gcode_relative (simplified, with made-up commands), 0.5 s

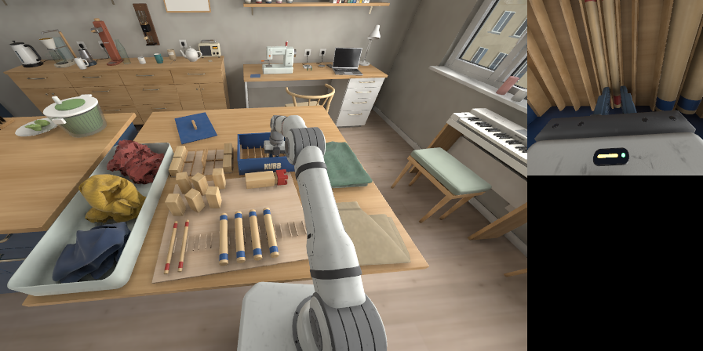R 755 141 873, -7 9 -99, 14 -98 -10, 19. Base. Head 3 46. Camera 4 154 1542, 70 3 -72, 5 -100 0

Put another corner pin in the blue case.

G91 G1 X-3.1 Y3.5 Z74.3 A0.0 B-0.3 C2.0 S18.8
